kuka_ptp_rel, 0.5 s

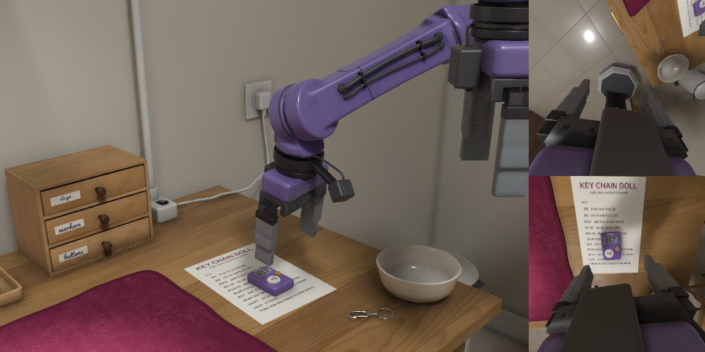R joints 114 -2 25 50 -14 -78 87, 670 -152 87, 11 -16 -98, -62 -78 6, 94. L joints 152 17 45 94 -4 -93 73, 470 90 288, 0 0 -100, 0 -100 0, 94. Torso joints 636. Camera 669 645 478, 4 -94 -34, -100 -4 -1

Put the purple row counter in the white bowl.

R: PTP_REL {A1 -2.86, A2 1.51, A3 4.26, A4 -3.15, A5 -4.41, A6 -1.58, A7 4.97}
L: PTP_REL {A1 -0.09, A2 -0.01, A3 -0.03, A4 0.02, A5 -0.09, A6 0.12, A7 -0.04}
